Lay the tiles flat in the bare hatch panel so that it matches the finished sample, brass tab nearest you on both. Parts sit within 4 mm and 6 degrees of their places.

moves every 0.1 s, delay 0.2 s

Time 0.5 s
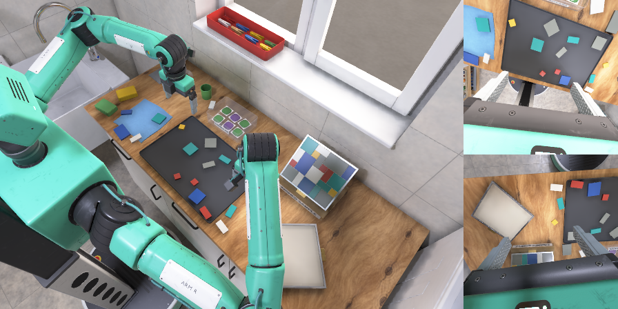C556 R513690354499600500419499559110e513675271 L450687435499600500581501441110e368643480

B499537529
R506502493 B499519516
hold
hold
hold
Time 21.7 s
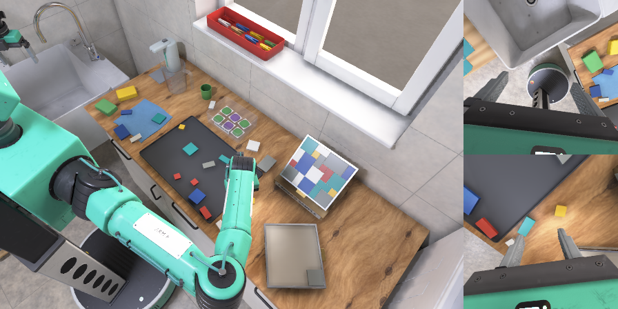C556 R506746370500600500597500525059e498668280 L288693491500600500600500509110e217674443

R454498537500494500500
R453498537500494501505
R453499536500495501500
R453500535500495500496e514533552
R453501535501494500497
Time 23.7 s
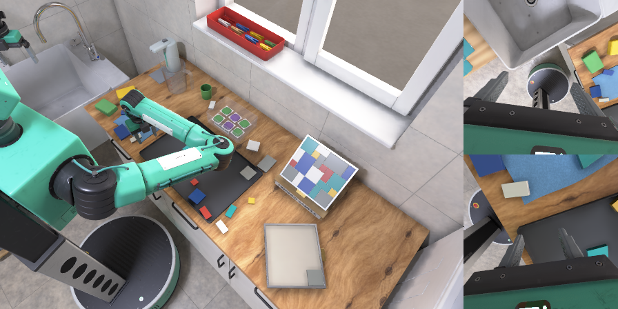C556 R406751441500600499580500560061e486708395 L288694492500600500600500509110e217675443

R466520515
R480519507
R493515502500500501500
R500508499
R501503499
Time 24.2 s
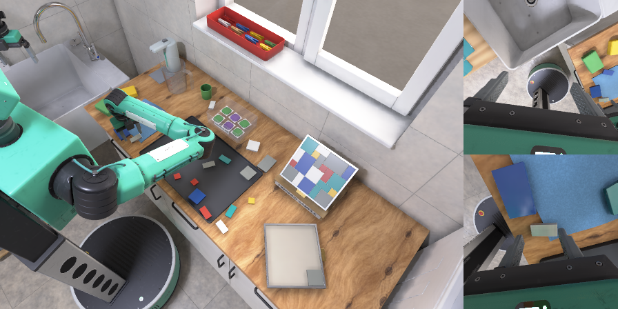C556 R391759448500600499580500560061e473713405 L288694492500600500600500509110e217674443

hold
hold
hold
hold
R501499498
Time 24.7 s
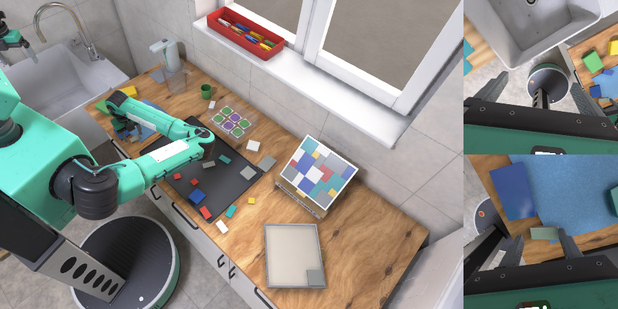C556 R392760448500600500580500560061e473714404 L288694492500600500600500509110e217674443

R502499497
hold
hold
hold
R501500499503502498500
R501500500505503496500
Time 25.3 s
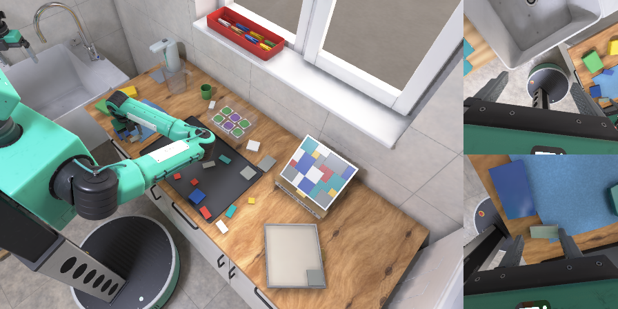C556 R392760448500600500580500560061e473714404 L288694492500600500600500509110e217674443

R502501500506504496500
R502501500506504496500
R502502500506504495500
R502501501506503495500
R501501500504502497500
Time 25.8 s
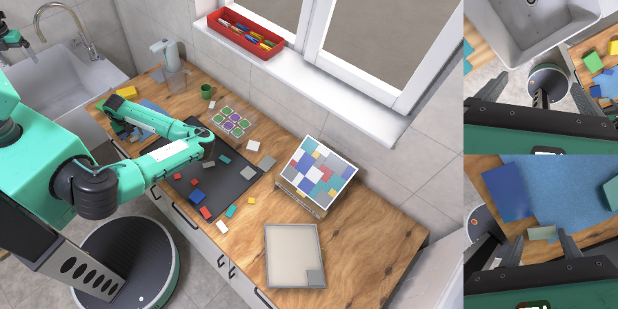C556 R393761449508599509583489554061e473713405 L288694492500600500600500509110e217674443

hold
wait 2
R501501499
R501503499
R501504499
R500504499
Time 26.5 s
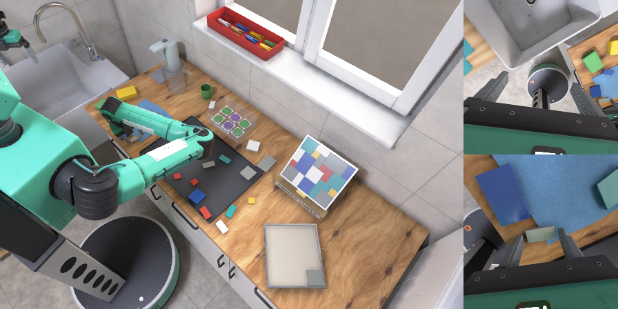C556 R393762449511599512584485553061e472714405 L288694492500600500600500509110e217674443

R500503499
R500502499
hold
hold
R501499499501500500485
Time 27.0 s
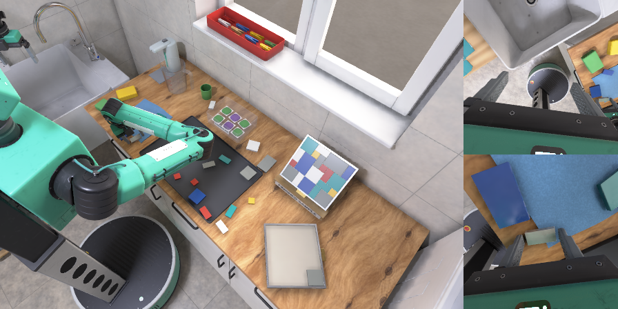C556 R393764449510599512584485553061e472714405 L288694492500600500600500509110e217674443

hold
hold
hold
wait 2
R501494498
R503487497
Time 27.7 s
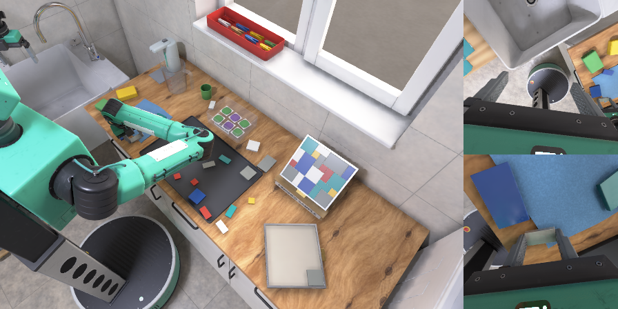C556 R393764449511599513584484552051e472714404 L288694492500600500600500509110e217674443

R513481493
R526478488
R539479482499501500500
R547482477499502500500
R550486473499503500500
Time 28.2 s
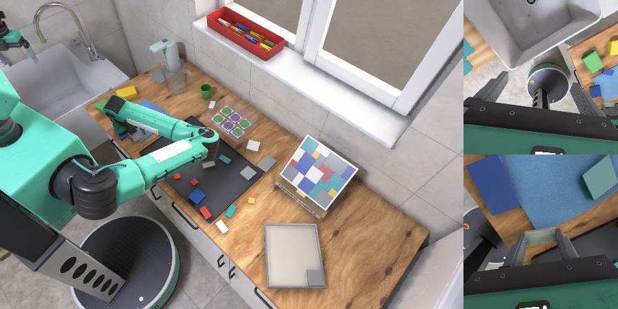C556 R403756445510599513584484552051e481709399 L288694492500600500600500509110e217674443

R550490471499504500500
R550492471499505501500
R550492471499505501500
R550493469498504501500
R549494469498504501500
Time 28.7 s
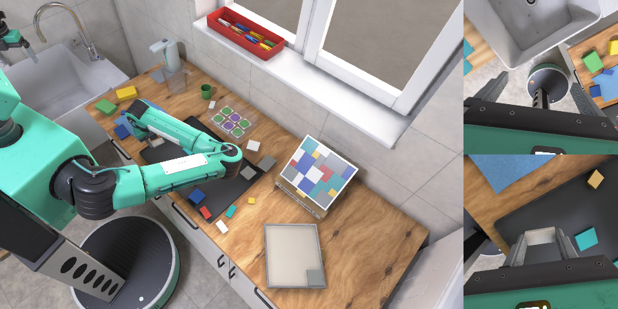C556 R429750431510599511588486546051e501703374 L288694492500600500600500509110e217674443

R549495469499505501500
R548496468499505500500
R548497467499505500500
R548497467499505501500
R547496467499505501500
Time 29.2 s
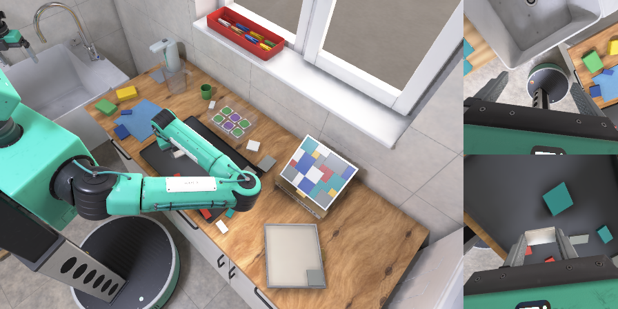C556 R454748415509599508591488539051e511696342 L288694492500600500600500509110e217674443

R545496466499505501500
R545496467499505501500
R546496466499505501500
R546497466499505501500
R546497465499505501500
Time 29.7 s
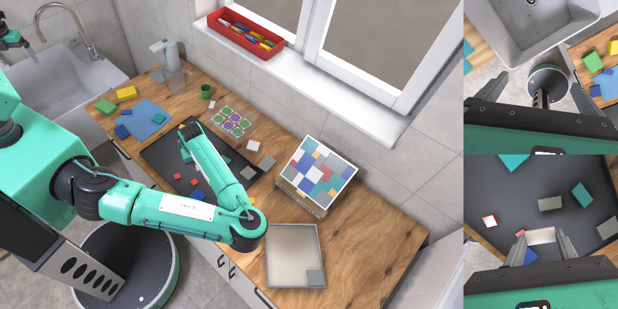C556 R478746398507600505595491531051e511685310 L288694491500600500600500509110e217674443

R546498465499505501500
R546498465499505500500
R546499464499504500500
R545499464500504501500
R544499463500505501500
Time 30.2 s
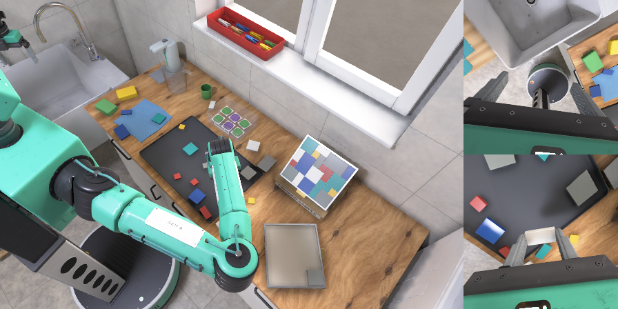C556 R502746380506600503597493523051e503674287 L288693491500600500600500509110e217674443

R542498462499505501500
R542499462499505501500e486491479
R543499462499505501500
R542500462499505501500
R541500460499504500500
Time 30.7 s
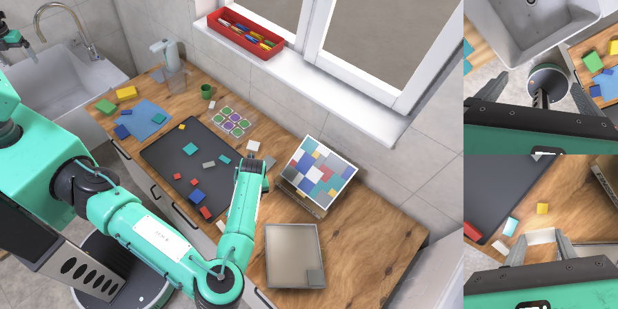C556 R524746361504600502599496515051e494667275 L288694491500600500600500509110e217674443

R541501460500504500500
R540501460500505501500
R540502459499505501500e496500495
R539502459499505501500
R539503459499505501500
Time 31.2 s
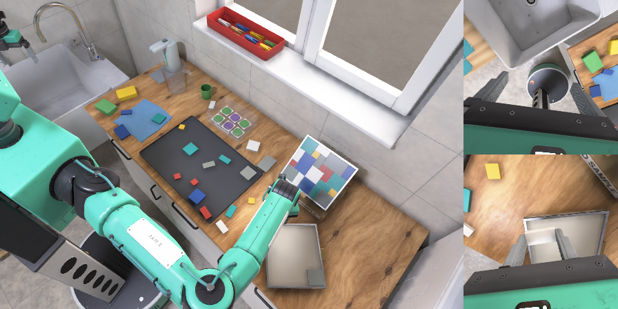C556 R546747341502600501600498507051e491664270 L288693491500600500600500509110e218674443

R538505458499505501500
R537507459
R535509460500502499500
R530515464
R523519470
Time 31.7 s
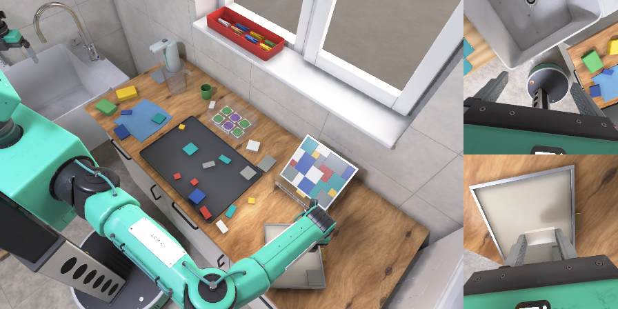C556 R566750320500600500600500500051e492665272 L288693491500600500600500509110e218674443

R513518482
R504514493
R500507499
hold
hold
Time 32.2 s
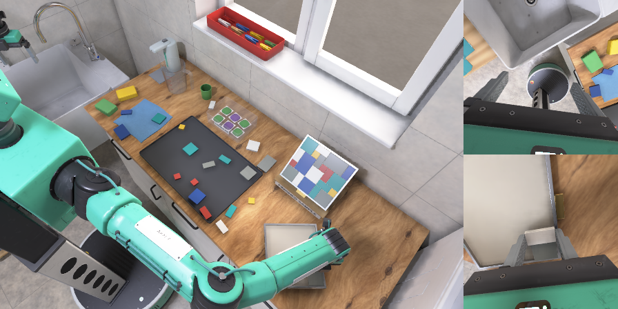C556 R573758311500600500600500499051e495667275 L288693491500600500600500509110e217674443

R498499499
hold
R499501499
R499503499500500501500
R499503499
R500502499
